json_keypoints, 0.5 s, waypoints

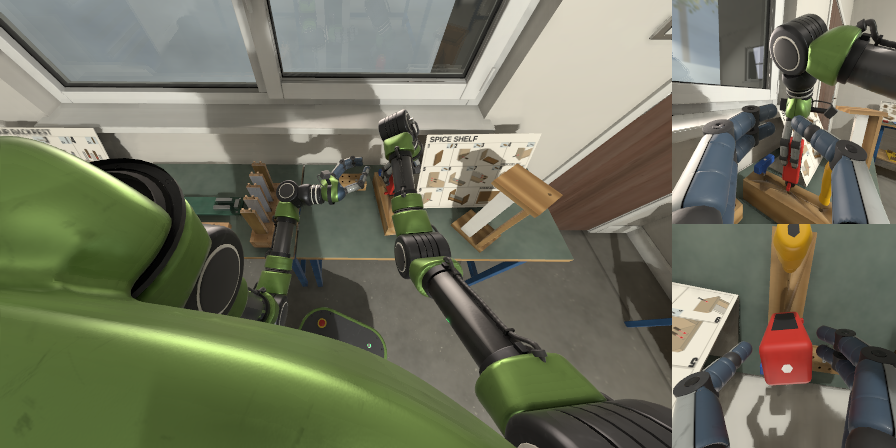R 670 32 194, -2 1 -100, -65 76 2, 71, tips 0 -45 145, 12 43 146, -12 44 146. L 561 144 311, 83 -50 24, -52 -86 -1, 16, tips 0 17 145, 12 -16 147, -12 -17 147. Base. Camera 93 27 831, 43 19 -88, 40 -92 0
{"right": {"points": [672.5, 30.3, 314.1, 700.3, -2.3, 193.0, 640.5, 66.5, 195.1], "thumb": [0.0, -44.7, 145.2], "index": [11.5, 43.5, 146.4], "middle": [-11.5, 43.7, 146.3]}, "left": {"points": [461.1, 204.1, 281.6, 551.4, 128.3, 310.5, 570.0, 159.2, 310.7], "thumb": [0.0, 16.9, 145.2], "index": [11.5, -15.8, 146.8], "middle": [-11.5, -16.7, 147.1]}, "base": [0.0, 0.0, 0.000]}

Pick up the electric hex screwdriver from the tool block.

{"right": {"points": [670.2, 31.3, 265.1, 698.9, -1.2, 144.2, 638.8, 68.0, 146.1], "thumb": [0.0, -45.6, 145.6], "index": [11.5, 43.8, 146.4], "middle": [-11.5, 44.1, 146.3]}, "left": {"points": [460.7, 203.9, 281.7, 551.2, 128.3, 310.6, 569.8, 159.3, 310.9], "thumb": [0.0, 17.4, 146.0], "index": [11.5, -15.8, 147.1], "middle": [-11.5, -16.8, 147.0]}, "base": [0.1, -0.8, 0.000]}
